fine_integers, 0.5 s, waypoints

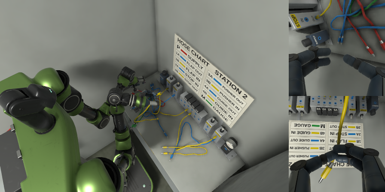R 482 72 418, 85 5 -52, -11 99 -9, 0, tips 0 -7 128, 12 1 129, -12 4 130. L 542 373 150, 64 0 -77, -72 34 -60, 23, tips 0 21 130, 12 -20 130, -12 -20 131. Base. Camera 212 -380 1277, 22 48 -85, 83 -54 -10
48214,7186,41836,-1704,21079,-298,0,0,-650,12832,1152,144,12918,-1151,378,13028,54184,37273,15020,-14447,20661,-5204,2329,0,2081,12958,1151,-1962,13032,-1151,-1954,13061,0,0,0

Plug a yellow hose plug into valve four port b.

54614,951,24432,-2713,25153,2535,42,0,-72,12449,1151,-152,12690,-1152,-223,12723,54148,37270,15035,-14440,20654,-5195,2334,0,2020,12949,1152,-1931,13021,-1151,-1944,13053,-8,2,0
